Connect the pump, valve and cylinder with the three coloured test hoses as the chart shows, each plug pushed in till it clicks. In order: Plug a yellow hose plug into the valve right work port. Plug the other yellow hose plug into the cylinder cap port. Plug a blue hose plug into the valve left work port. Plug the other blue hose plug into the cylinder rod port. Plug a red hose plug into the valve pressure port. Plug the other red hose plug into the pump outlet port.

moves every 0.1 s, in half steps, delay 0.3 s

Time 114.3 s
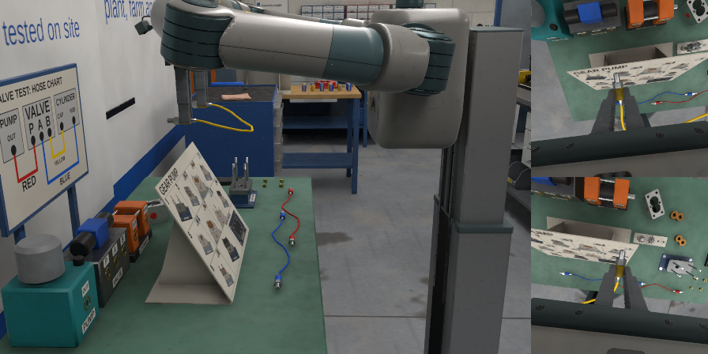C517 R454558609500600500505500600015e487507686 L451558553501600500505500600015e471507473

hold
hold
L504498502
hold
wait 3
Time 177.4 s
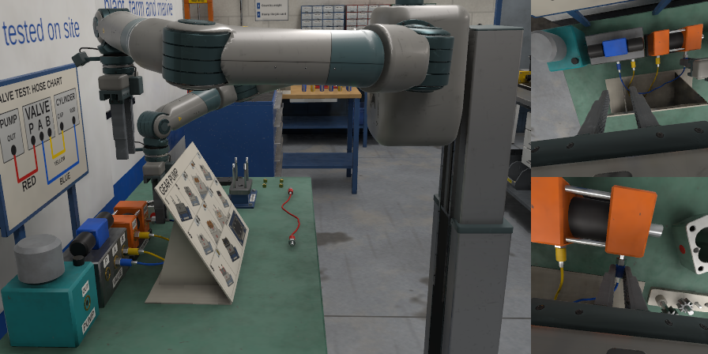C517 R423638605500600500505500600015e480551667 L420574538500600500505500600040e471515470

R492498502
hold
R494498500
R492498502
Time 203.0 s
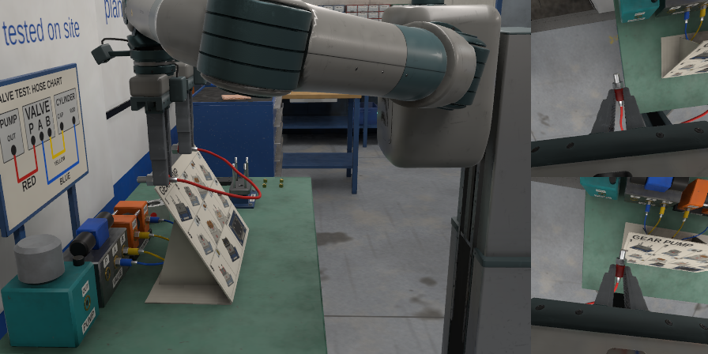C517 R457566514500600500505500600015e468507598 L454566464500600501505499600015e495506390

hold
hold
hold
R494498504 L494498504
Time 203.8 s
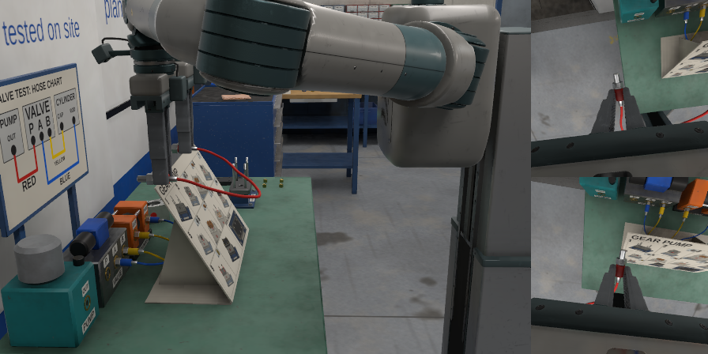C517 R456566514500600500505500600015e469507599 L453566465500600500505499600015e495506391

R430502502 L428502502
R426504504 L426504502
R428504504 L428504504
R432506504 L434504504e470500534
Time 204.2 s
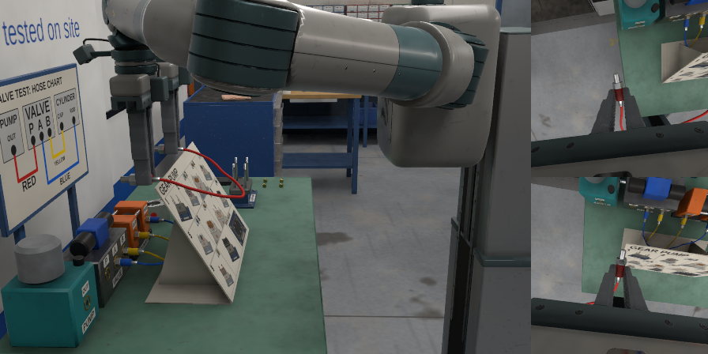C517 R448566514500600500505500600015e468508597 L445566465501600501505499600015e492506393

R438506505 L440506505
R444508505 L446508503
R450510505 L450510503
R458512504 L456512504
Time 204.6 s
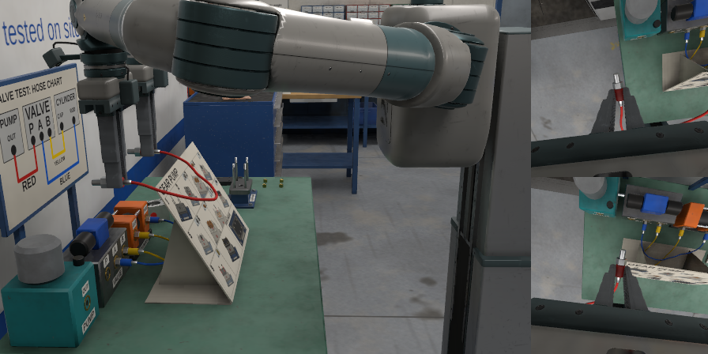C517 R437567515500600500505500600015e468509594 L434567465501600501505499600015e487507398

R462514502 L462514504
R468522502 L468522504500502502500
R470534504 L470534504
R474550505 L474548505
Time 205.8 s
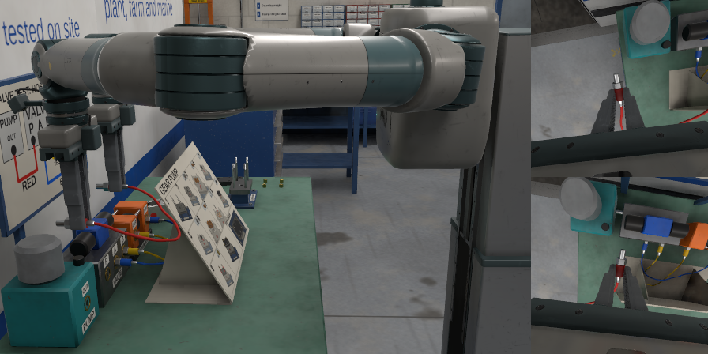C517 R421585515500600500505500600015e467519588 L418585465500600500506500600015e480515407

R504566506 L502560504
R502566506 L504558506
R502566506 L504558506
R502564506 L504556506e491526514
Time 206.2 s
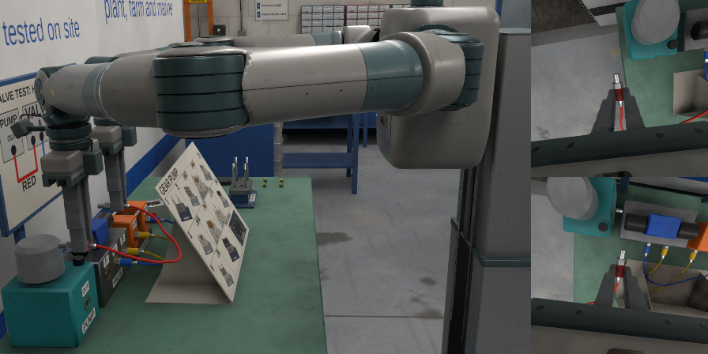C517 R420597515500600500505500600015e467526588 L417596466500600501506499600015e479521407

R504564506 L504554506
R504562506 L502552508
R504562508 L504552508
R503562510 L503550510
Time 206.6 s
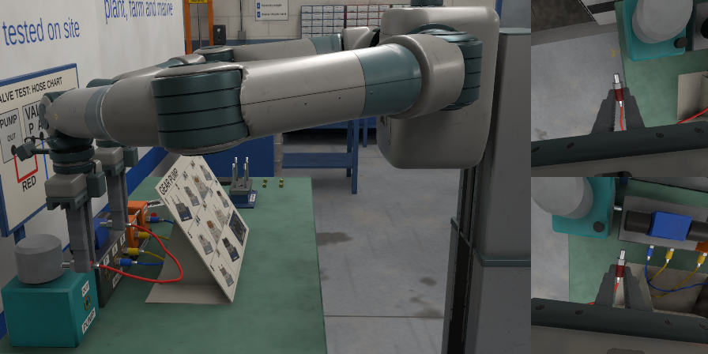C517 R420607516500600500505500600015e467532588 L417606466500600501506499600015e479525408

R503564514 L503548510
R503564516 L503546514
R503564520 L503544516
R503564520 L505544518
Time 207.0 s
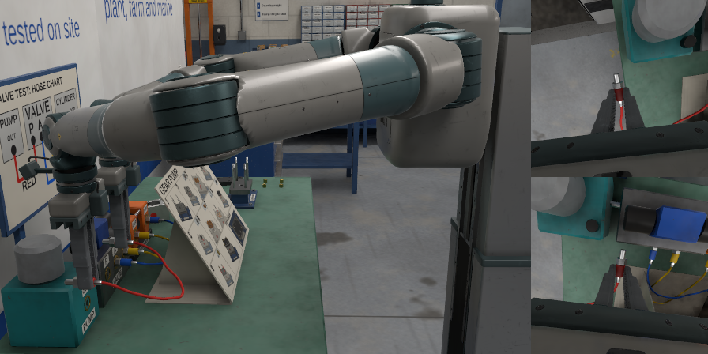C517 R420616517500600500505500600015e468537587 L417613467500600501506499600015e478529409

R505562522 L505542520
R505558520 L505538518
R503550520 L505534516
R503540518 L503526514
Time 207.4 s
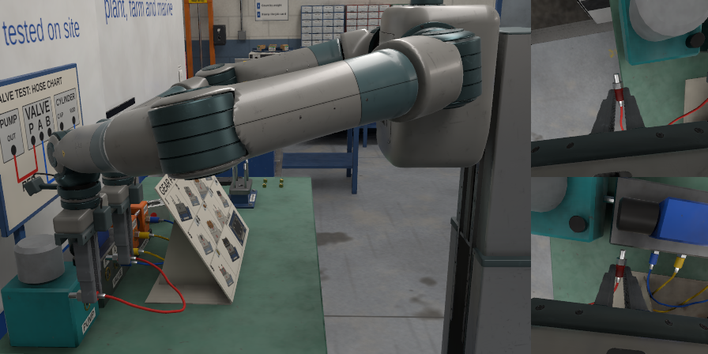C517 R420628520500600500505500600015e469543588 L418622469500600501506499600015e477533411

R503530514 L503518512
L502510508
hold
hold
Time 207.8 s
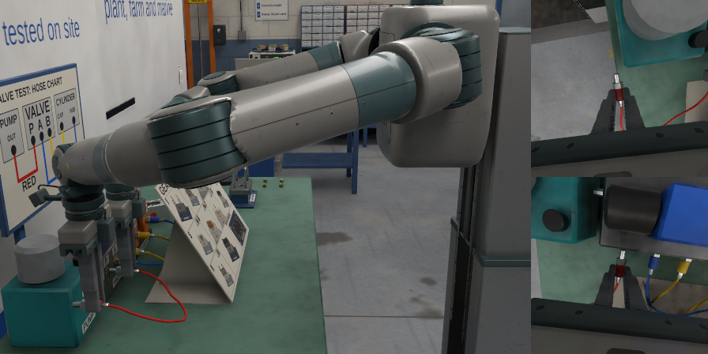C517 R420635522500600500505500600015e470548590 L418627472500600501506499600015e477537413

hold
hold
hold
L504496502
R504498502
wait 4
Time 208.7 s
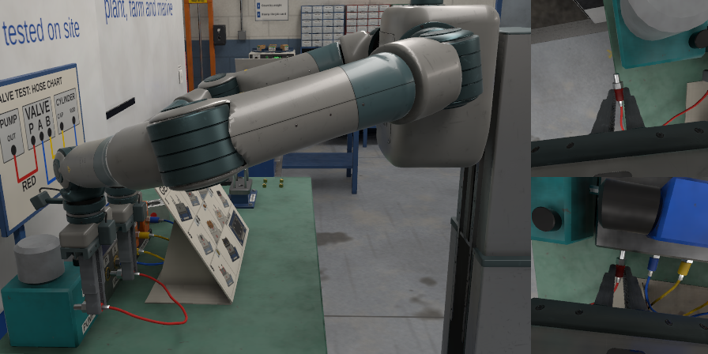C517 R420638523500600500505500600015e470549590 L418628472500600501506499600015e476538414

R502496500
R500496498
R498496498
R496498500
R496498502
R496498502
R496498502
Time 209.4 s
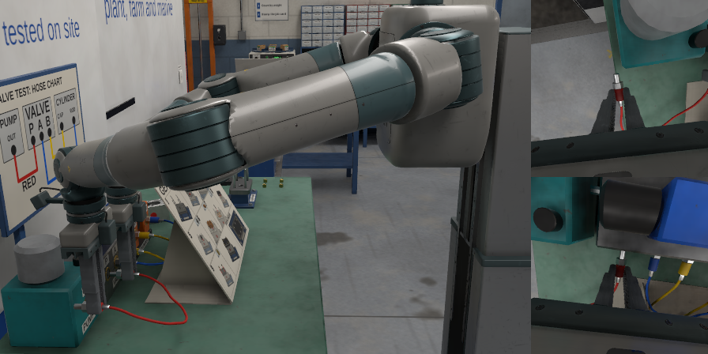C517 R420638523500600500505500600015e470549590 L418628472500600501506499600015e476538414

R496496502
R496496502
R496496502
R496496502
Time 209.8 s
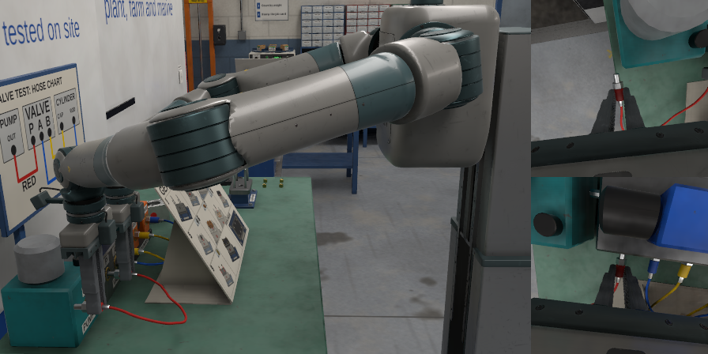C517 R419638523500600500506500600015e470549589 L418628472500600501506499600015e476538414

R496498502
R494498502
R494496502
R494496502
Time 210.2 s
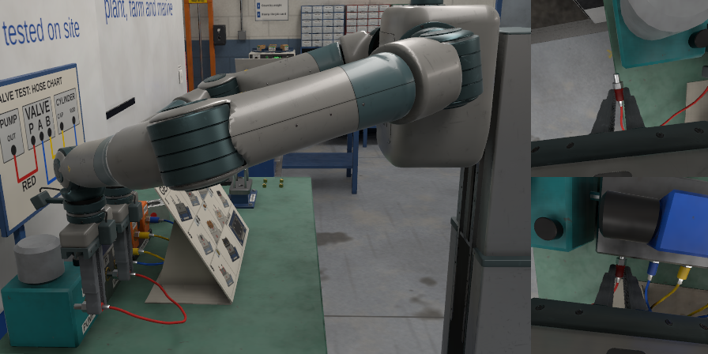C517 R418638523500600500505500600015e470549588 L418628472500600501506499600015e476538414

R492496502
R492498504 L502498502
R490498503
R492498502
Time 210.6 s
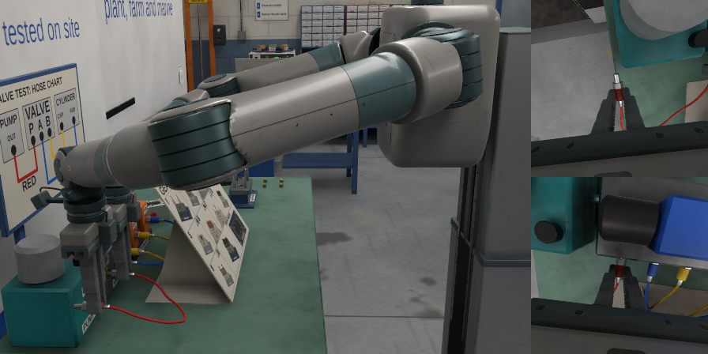C517 R417638523501600500506500600015e470549587 L418628472500600501506499600015e476538414

R492498502
R492498502
R490498503
R488498503
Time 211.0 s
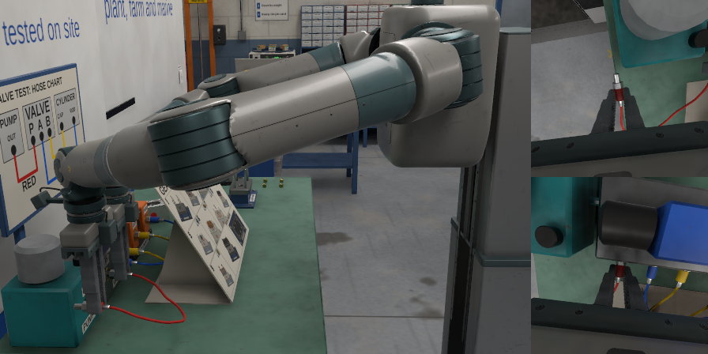C517 R416638523501600500506500600015e470549586 L418628472500600501506499600015e476538414

hold
R488498503
R486498503
hold
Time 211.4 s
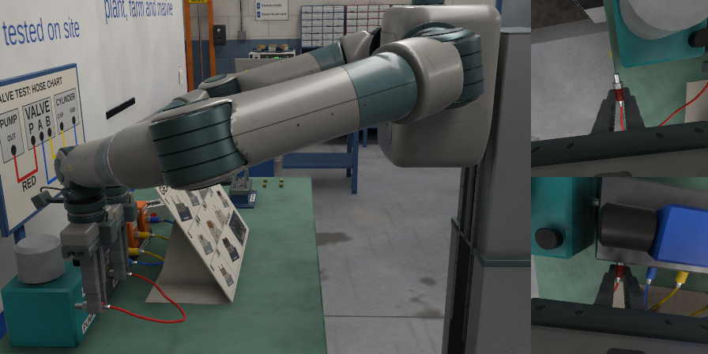C517 R416638523501600500506500600015e470549585 L418628472500600501506499600015e476538414

R486498503
R488498503
R488498503
R488498503
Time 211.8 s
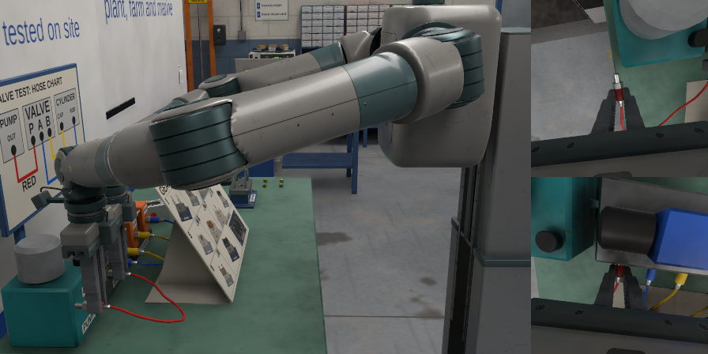C517 R415638523502600500506500600015e470549584 L418628472500600501506499600015e476538414

hold
R486498503
R484498503
hold
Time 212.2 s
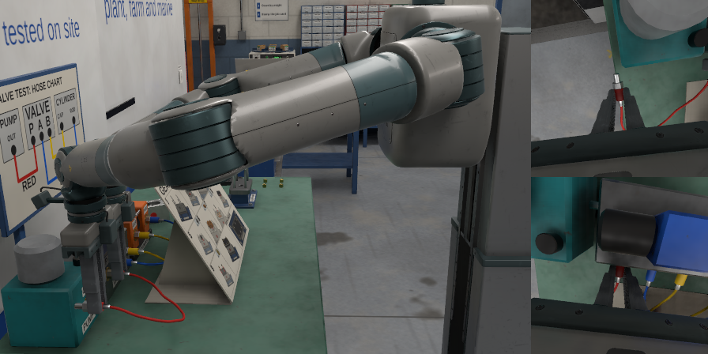C517 R415638523502600500506500600015e470549584 L418628472500600501506499600015e476538414

hold
hold
R488500503
R494500504
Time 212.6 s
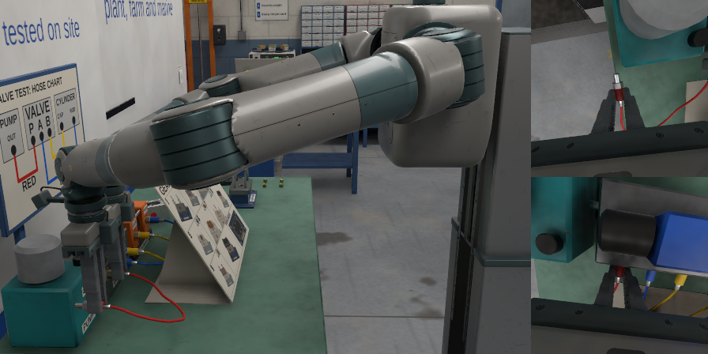C517 R415638523502600500505500600015e471550583 L418628472500600501506499600015e476538414

R498500504
R504500502
R506498502
R508498502
R512498503
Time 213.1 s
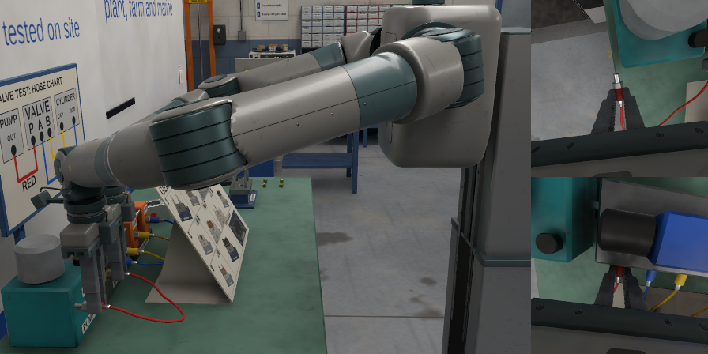C517 R415638523501600500505500600015e470549584 L418628472500600501506499600015e476538414

hold
R514498501
hold
hold
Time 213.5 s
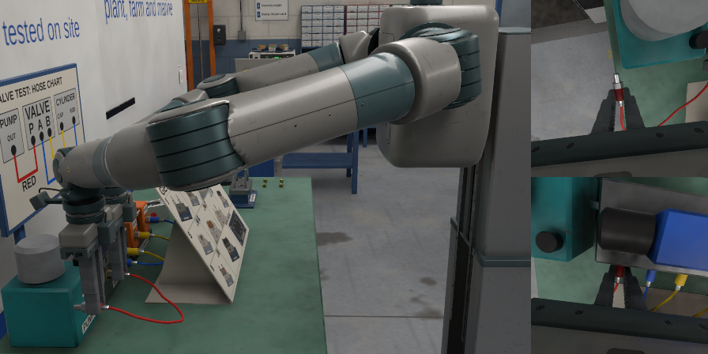C517 R415638523500600500505500600015e470549586 L418629472500600501506499600015e476538414

hold
hold
R504496502500500500500
hold
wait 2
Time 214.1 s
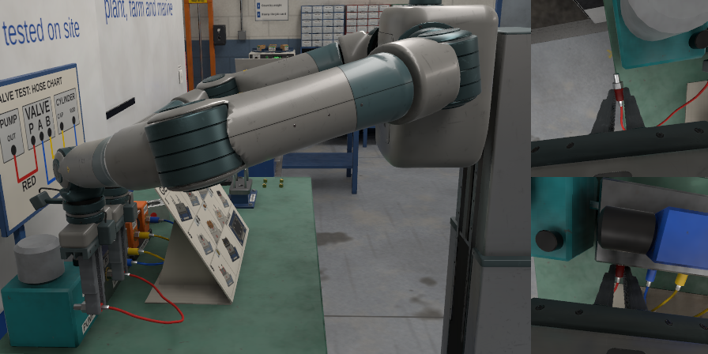C517 R415638523499600500505500600015e470549587 L418628472500600501506499600015e476538413

hold
hold
hold
hold
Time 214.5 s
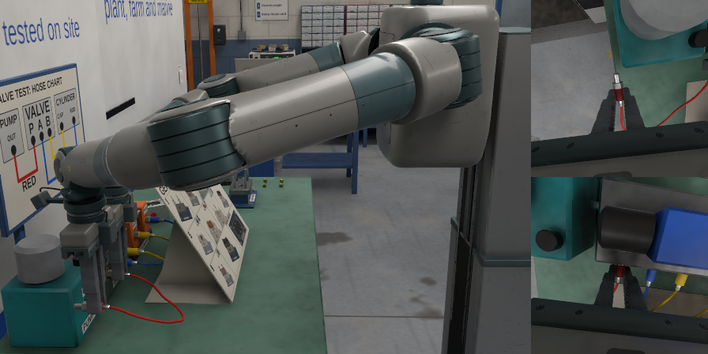C517 R415638523499600500505500600015e470549586 L418628472500600501506499600015e476538414

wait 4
R504498502500500500525
hold
hold
R502498502
hold
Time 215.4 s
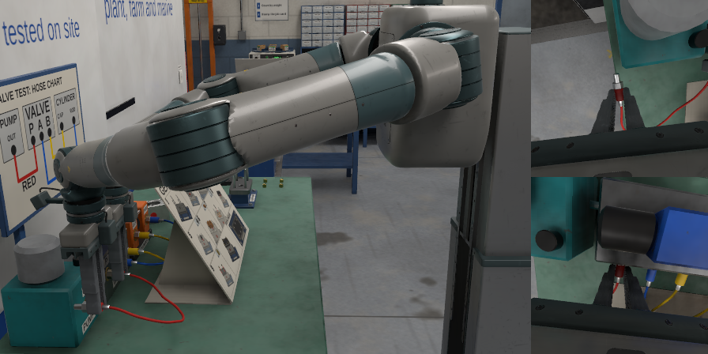C517 R415638523499600500505500600017e470549586 L418628472500600501506499600015e476538414

hold
R504496502
R508488502
R512478503500500498500
R514460503
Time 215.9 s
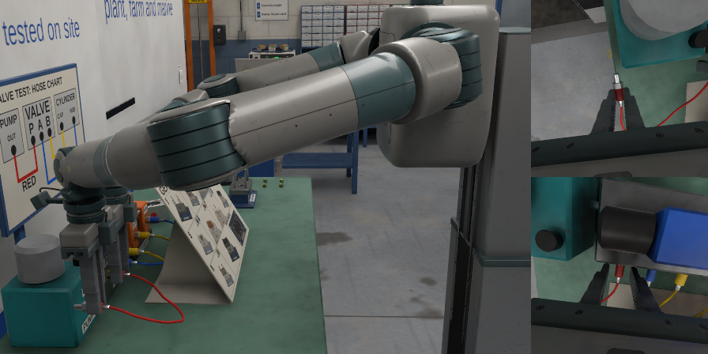C517 R415638523499600500505500600040e470549586 L418628472500600501506499600015e476538414

R512446501
R508428502
R506418500
R506412502
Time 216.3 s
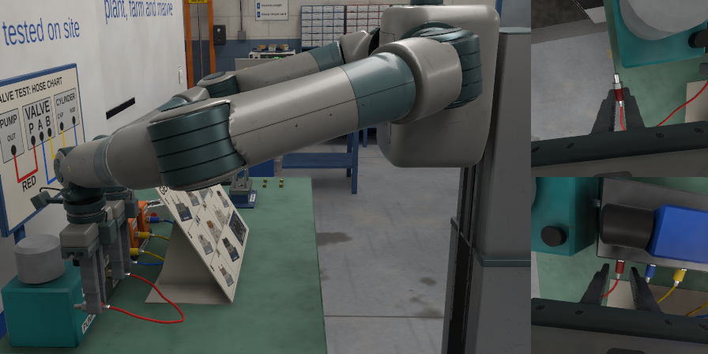C517 R416635523500600500505500600040e470548587 L418628472500600501506499600015e476538414

R506408502
R508408504
R508408506
R510408509
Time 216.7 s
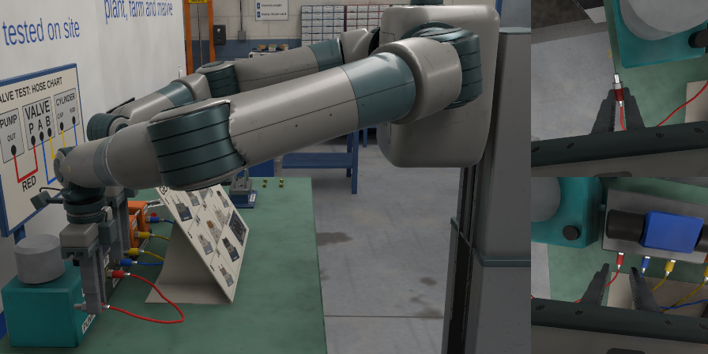C517 R417623523500600500505500600040e469542590 L418628472500600501506499600015e476538414

R507408510
R507406514
R509408517
R509408517
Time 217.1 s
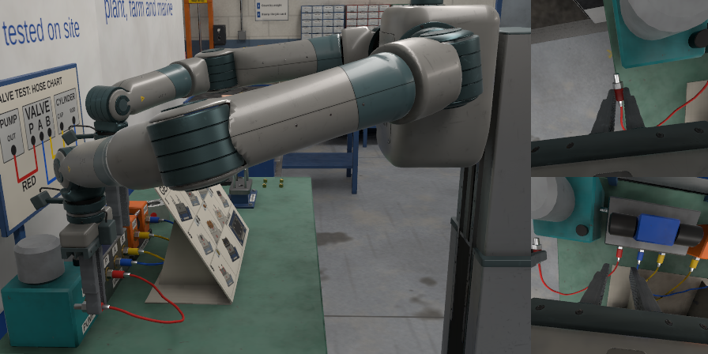C517 R418609524500600500505500600040e468534593 L418628472500600501506499600015e476538414

R509408517
R509408519
R509408521
R511414523
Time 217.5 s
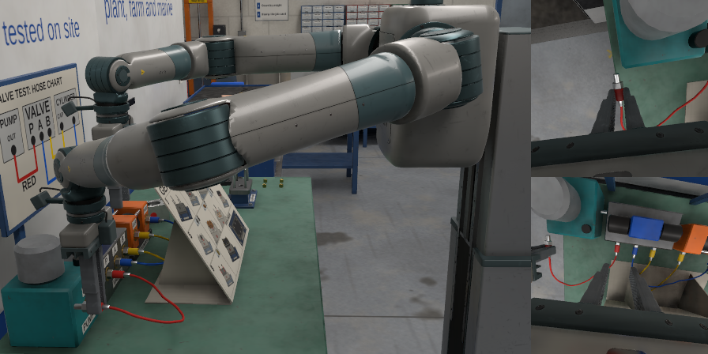C517 R418596526500600500505500600040e467526596 L418628472500600501506499600015e476538414

R511422521
R511438519
R507452514
R505470510
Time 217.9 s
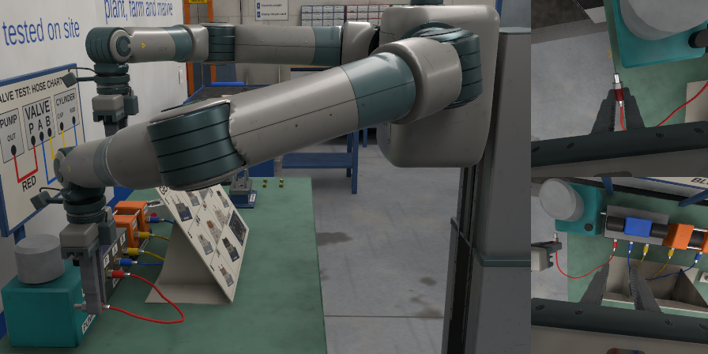C517 R419581529500600500505500600040e468518599 L418628472500600501506499600015e476538414

hold
R504492504
hold
hold
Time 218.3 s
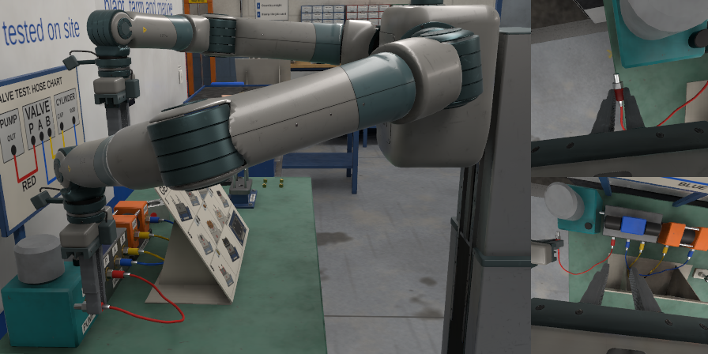C517 R420574531500600500505500600040e468513601 L418628472500600501506499600015e476538414

hold
R510492509500502500500
R515488517 L502496504
R524478529500504500500 L502498506
R534472542500504500500 L504498508
R545466555500506500500 L503500510498500500500
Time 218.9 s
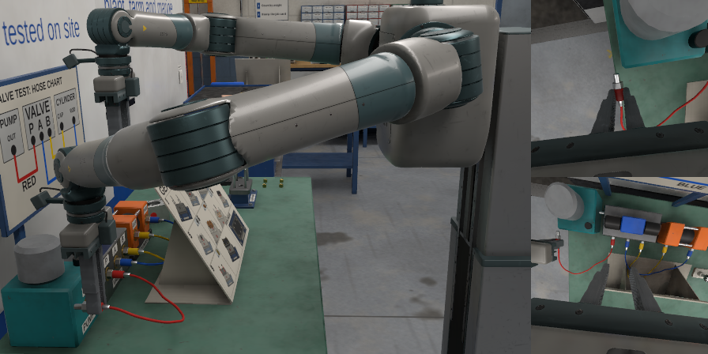C517 R420573531500600500505500600040e468513602 L418628472500600501506499600015e476538414

R553464561500506500500 L503502512
R559464565500506500500 L503502514
R561466565500508500500 L503504514
R563472566500508498500 L503504516
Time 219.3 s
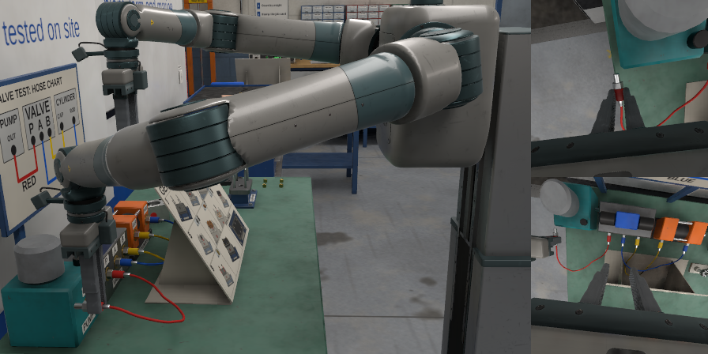C517 R424570536500600500508500600040e470511608 L418629473500600500506500600015e476538414

R565480566500508498500 L503504516
R567488564500508498500 L503504518
R569494564500508498500 L503506520
R569496562500510498500 L505508522
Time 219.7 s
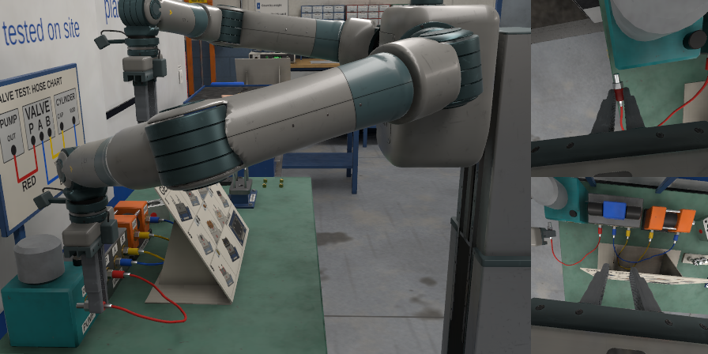C517 R433565546499600500511500599040e473508621 L418629475500600500506500600015e475539416

R569498560500510498500 L505508524500498500500
R571498558500510498500 L505510526
R573498558500510500500 L502510528
R577498558500510500500 L502512532
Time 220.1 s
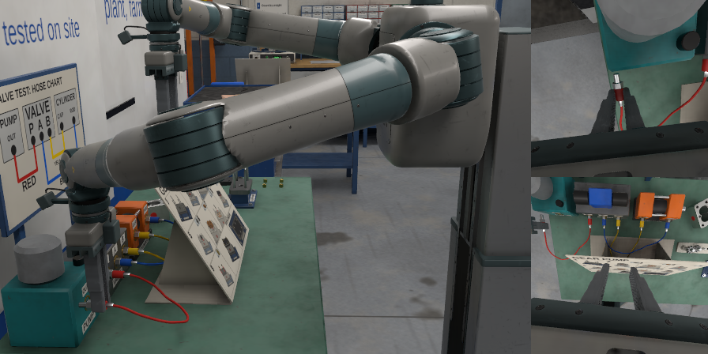C517 R443564556500600500516500599040e478508633 L418631478500600500506500600015e474540418

R577498556500512500500 L502512534
R579498554500512498500 L504514534
R577498552500512498500 L504514536
R576498546500510498500 L502514534
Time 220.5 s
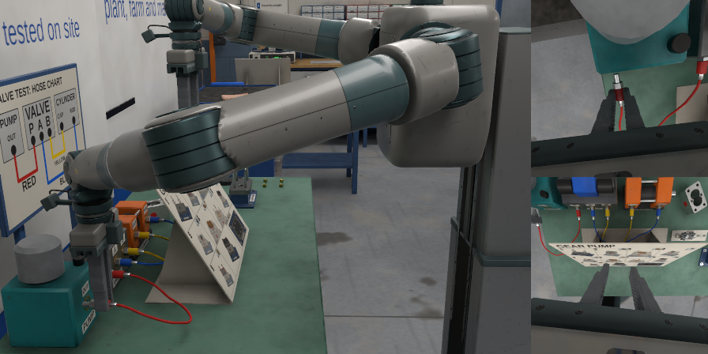C517 R452563564499600500521500598040e484508644 L418632482500600500505500600015e473541421

R568498542500510498500 L502514532
R556498533 L502512528
R543498524502506498500e523496525 L503508520
R527498514 L503504512e493502518
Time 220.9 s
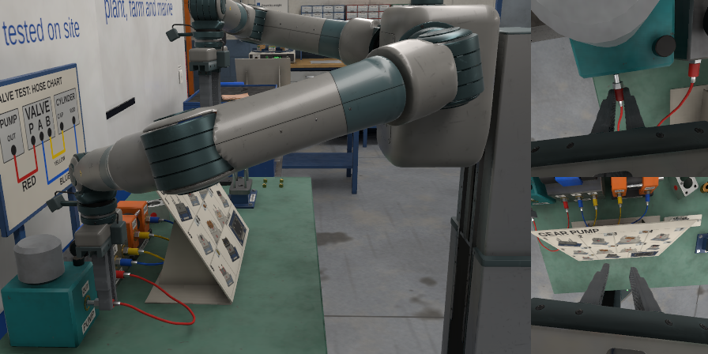C517 R465563573499600500527501596040e491508654 L419635488500600500505500600015e471543425

hold
hold
R504500500
hold
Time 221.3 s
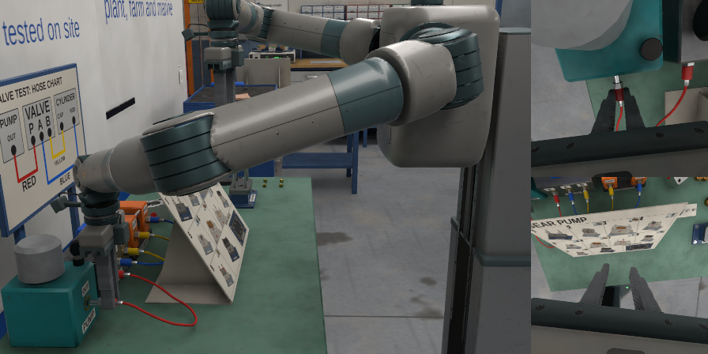C517 R472563578500600500530500595040e495508659 L419637491500600500505500600015e470545428

L502498500
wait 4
R502498496 L502498496
hold
hold
hold
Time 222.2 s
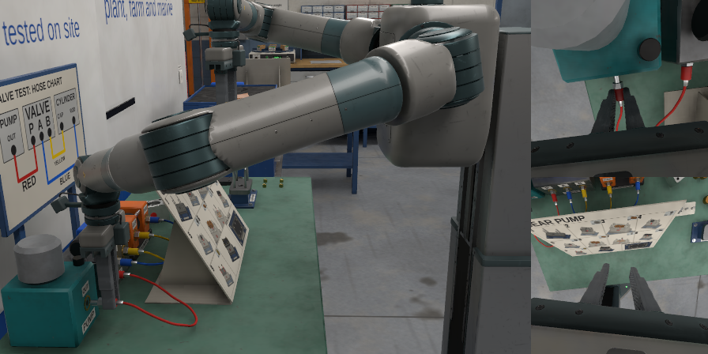C517 R473564578500600500531500595040e496507659 L419637492500600500505500600015e470544429

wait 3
L500498500
L498498500
L496498500
L494498500
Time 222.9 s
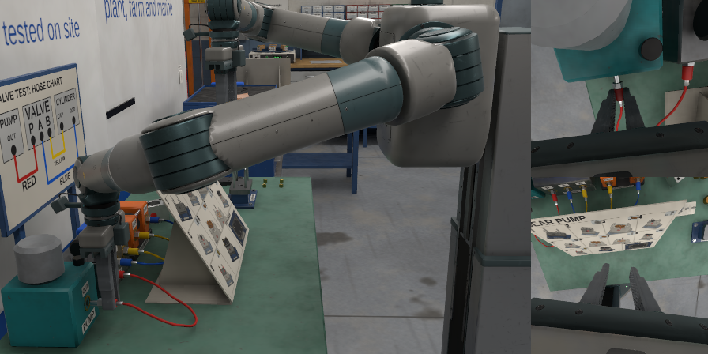C517 R473563578500600500531500595040e495507658 L419637491500600500505500600015e470544428

L494498500
L496498502
L496498502
L496498502
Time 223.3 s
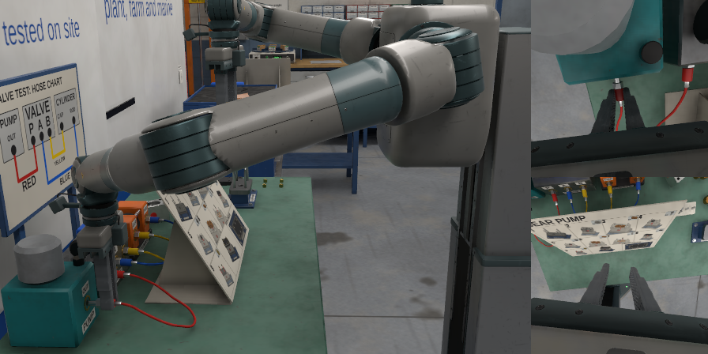C517 R473563578500600500531500595040e495507658 L418637491500600500505500600015e470544429

L494496500
hold
L496498498
L494498500
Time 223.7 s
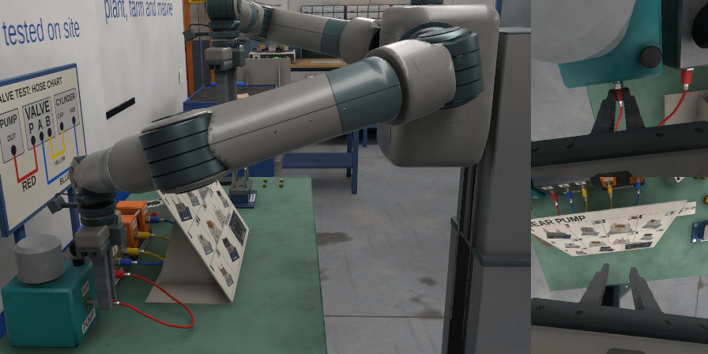C517 R473563578500600500531500595040e495507658 L417637492500600500505500600015e470544430

L492498500
L492498498
L492498498
L492498498
